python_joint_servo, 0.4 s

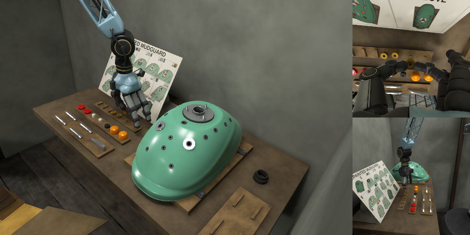R joints -41 75 -30 97 73 31 50, 664 189 67, 0 0 -100, 2 -100 0, 14, tips 0 -21 158, 30 95 176, 0 16 160, -30 95 176. Torso joints 761. Base. Camera 148 -490 626, 64 52 -57, 66 -74 7
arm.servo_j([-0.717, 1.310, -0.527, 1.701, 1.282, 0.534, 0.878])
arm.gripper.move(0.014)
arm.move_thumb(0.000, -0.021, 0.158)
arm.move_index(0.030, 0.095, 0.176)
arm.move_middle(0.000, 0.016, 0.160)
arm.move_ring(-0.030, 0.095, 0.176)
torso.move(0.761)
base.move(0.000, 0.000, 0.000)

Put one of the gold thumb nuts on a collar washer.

arm.servo_j([-0.691, 1.183, -0.572, 1.804, 1.207, 0.566, 0.727])
arm.gripper.move(0.000)
arm.move_thumb(0.000, -0.015, 0.155)
arm.move_middle(0.000, 0.007, 0.156)
arm.move_ring(-0.030, 0.094, 0.177)
